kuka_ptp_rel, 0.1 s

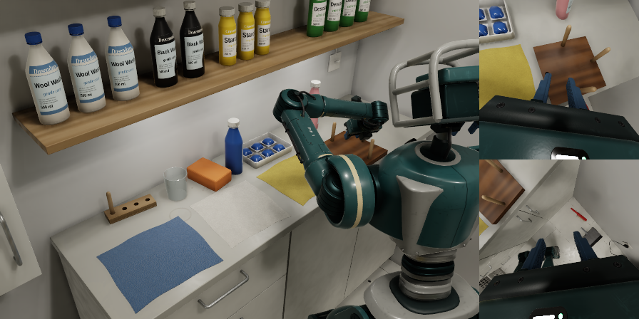R joints 142 87 -109 133 -80 98 -134, 340 -338 215, 35 0 -94, -1 -100 -1, 55. L joints 108 10 -102 104 -116 80 -80, 500 -31 141, 65 -1 -76, 2 -100 2, 31. Torso joints 375. Base. Camera -704 632 916, 81 -17 -56, -20 -98 0

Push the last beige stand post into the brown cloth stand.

R: PTP_REL {A1 0.00, A2 -0.08, A3 0.00, A4 0.01, A5 0.02, A6 -0.02, A7 0.07}
L: PTP_REL {A1 0.62, A2 4.58, A3 -0.49, A4 4.00, A5 -0.14, A6 0.71, A7 0.91}
